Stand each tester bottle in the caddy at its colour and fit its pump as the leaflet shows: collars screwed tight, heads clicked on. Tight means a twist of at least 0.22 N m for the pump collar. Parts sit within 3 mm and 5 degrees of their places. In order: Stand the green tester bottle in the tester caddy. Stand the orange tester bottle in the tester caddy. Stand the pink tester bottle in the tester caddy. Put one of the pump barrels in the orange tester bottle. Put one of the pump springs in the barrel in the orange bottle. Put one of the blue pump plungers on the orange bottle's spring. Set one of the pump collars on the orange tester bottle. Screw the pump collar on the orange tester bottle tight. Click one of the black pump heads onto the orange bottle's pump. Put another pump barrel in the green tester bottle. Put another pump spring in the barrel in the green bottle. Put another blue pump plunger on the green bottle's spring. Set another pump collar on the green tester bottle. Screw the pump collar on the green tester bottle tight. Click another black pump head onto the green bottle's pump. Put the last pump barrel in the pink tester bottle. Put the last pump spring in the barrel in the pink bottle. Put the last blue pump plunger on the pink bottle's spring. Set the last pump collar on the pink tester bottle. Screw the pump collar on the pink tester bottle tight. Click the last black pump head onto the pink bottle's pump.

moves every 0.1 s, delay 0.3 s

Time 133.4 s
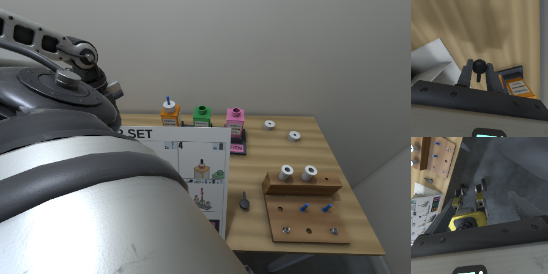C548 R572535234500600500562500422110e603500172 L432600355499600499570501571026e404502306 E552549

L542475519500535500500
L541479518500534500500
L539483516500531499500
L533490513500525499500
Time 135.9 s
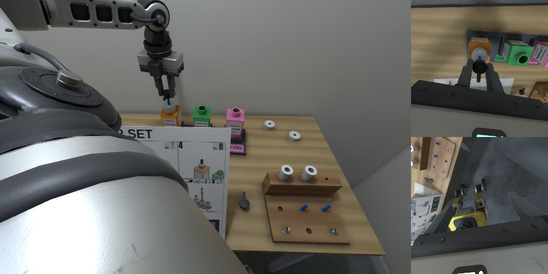C548 R572535234500600500562500422110e603501172 L469588370500600500597500474026e414517326 E552549

L500509499
L500509499
L499509499
L499510499
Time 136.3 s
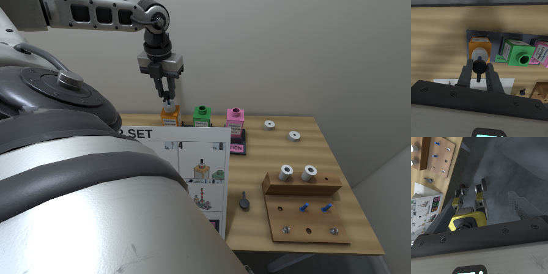C548 R572535234500600500562500422110e603501172 L469589370500600501597500474026e414517327 E552549

L500501501500500500500
L500501501499500500500
L500501500
L500501499
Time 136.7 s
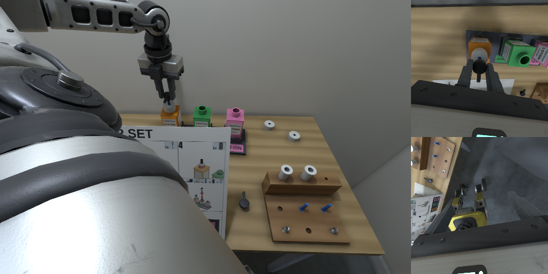C548 R572535234500600500562500422110e603501172 L469589370500600501597500474026e414517326 E552549

hold
hold
L500501500500500500522
L499501499
